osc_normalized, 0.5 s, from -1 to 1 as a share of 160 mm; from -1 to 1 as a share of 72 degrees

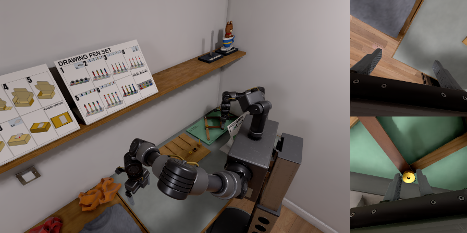R 356 -570 62, 0 0 -100, 16 -99 0, 33. L 447 448 360, 0 0 -100, 0 -100 0, 110. Base. Camera 7 826 1201, 42 -69 -59, -87 -49 -4

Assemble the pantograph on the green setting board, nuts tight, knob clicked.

[0.002, -0.001, 0.004, 0.000, 0.000, 0.003, 0.51, 0.000, 0.000, 0.000, 0.000, 0.000, 0.000, -1.00, 0.000, 0.000, 0.000]
